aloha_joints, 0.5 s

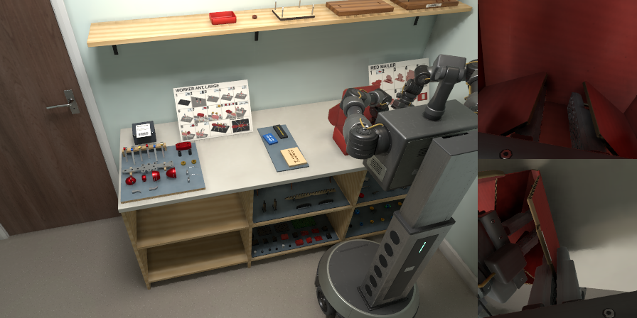R joints 101 46 -114 105 -59 21 -28, 486 -256 916, -13 35 -93, -4 -94 -34, 2. L joints 83 -21 -108 57 -61 6 78, 487 -182 817, -1 -23 -97, 100 -5 0, 25. Torso joints 721. Base. Camera -801 983 2037, 72 -20 -66, -27 -96 0
[1.454, -0.373, -1.880, 0.991, -1.061, 0.105, 1.358, 0.23, 1.767, 0.796, -1.984, 1.824, -1.032, 0.364, -0.491, 0.02, 0.721, 0.000, 0.000, 0.000]

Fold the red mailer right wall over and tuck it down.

[1.477, -0.321, -1.849, 1.078, -1.084, 0.081, 1.383, 0.00, 1.764, 0.795, -1.985, 1.816, -1.032, 0.371, -0.497, 0.00, 0.721, 0.000, 0.000, 0.000]
